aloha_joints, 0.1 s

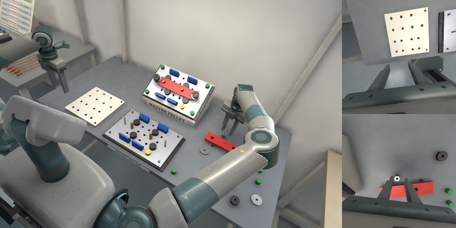R joints 105 31 -114 64 -72 81 -136, 757 -298 61, 0 -1 -100, -26 -97 1, 38. L joints 104 84 -76 120 106 -113 40, 399 493 186, 0 0 -100, 0 -100 0, 66. Torso joints 623. Base. Camera -45 -347 867, 64 31 -71, 52 -85 9
[1.815, 1.471, -1.319, 2.102, 1.856, -1.978, 0.698, 0.51, 1.830, 0.536, -1.995, 1.117, -1.253, 1.414, -2.370, 0.30, 0.623, 0.000, 0.000, 0.000]

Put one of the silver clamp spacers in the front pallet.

[1.815, 1.470, -1.318, 2.102, 1.856, -1.978, 0.699, 0.51, 1.822, 0.536, -1.994, 1.129, -1.253, 1.405, -2.359, 0.30, 0.623, 0.000, 0.000, 0.000]
